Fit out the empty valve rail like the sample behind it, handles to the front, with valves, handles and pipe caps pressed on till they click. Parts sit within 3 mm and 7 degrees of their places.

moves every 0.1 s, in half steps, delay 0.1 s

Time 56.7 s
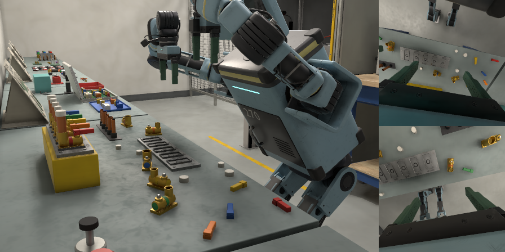C515 R480553603500600500459500591110e468534671 L511529542500600500541500409110e539511480

R498502501500500500496 L499502498500496500496
R500502502500500500493e504492507 L498504493500492500493e514490493
R498506501500502500500 L493508488500484500500e525482490
R496508501500504500496e507492512 L490512483500476500496e528482486
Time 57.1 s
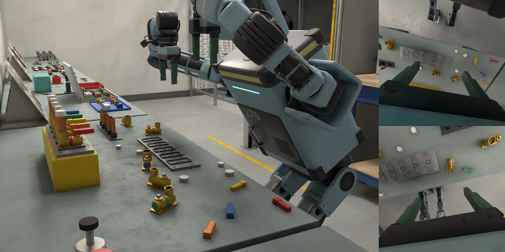C515 R479553604500600500459500591103e468533671 L510530541500600500543500410103e541510480

R494512501 L487518476500470500500
R493514502500502500497e507494514 L485522470500466500497
R491518504500504500500 L482526463500464500500
R488520505500504500496e508498516 L479530458500462500496
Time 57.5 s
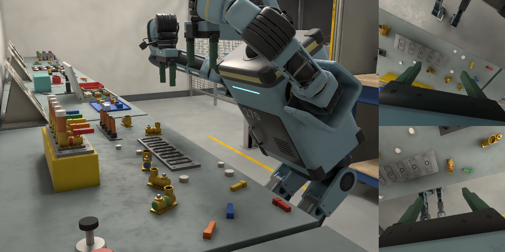C515 R478556604500600500461500592096e469532674 L508533536500600500562500421096e545509476

R488522505500504500500 L476532455500464500500
R488522505500504500497e506500516 L474532455500464500497e514514477
R488522505500504500500 L472532454500464500500
R489522503500504500496e507500514 L475534453500464500496
